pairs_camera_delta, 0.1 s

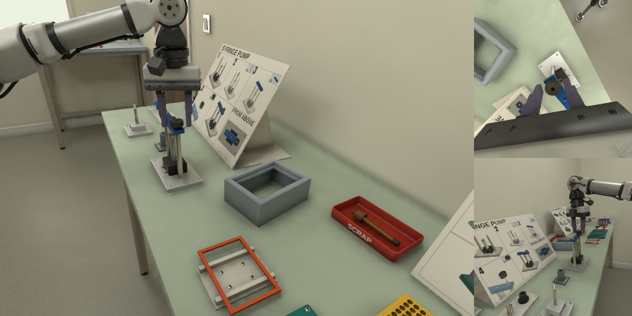R -134 -83 640, -3 88 47, -99 2 -11, 42. Base. Camera 397, 3 -88 -48

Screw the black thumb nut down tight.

position x=+0 y=-4 z=-2 | base forward=+0 left=+0 turn_left=+0.0
